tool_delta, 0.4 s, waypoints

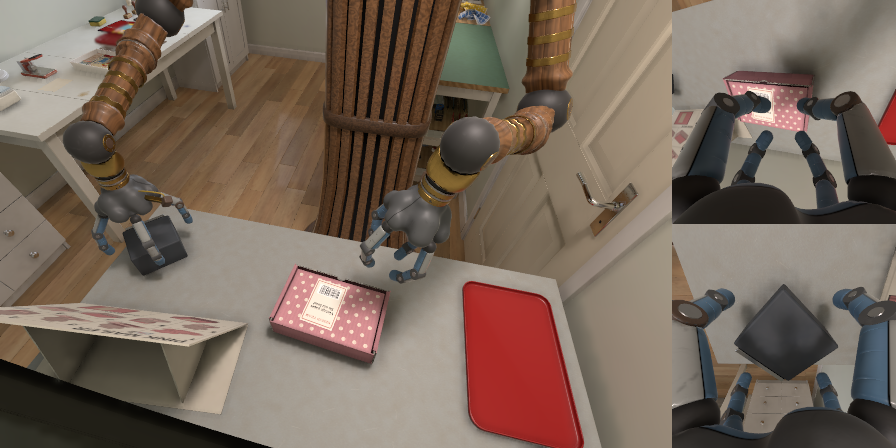R -468 669 538, 1 100 1, -84 1 -55, 175, tips 0 -98 179, 97 0 179, 0 97 179, -97 0 179. L 122 544 388, -30 95 -4, 85 29 44, 58, tips 0 39 179, 39 0 179, 0 -38 178, -39 0 179. Base. Camera 751, 3 75 66, 100 -3 0

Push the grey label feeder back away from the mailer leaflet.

R499501540499500500501t500500500i500500500m500500500r500500500 L500500500500500500501t500500500i500500499m500500500r500500500 B500500500
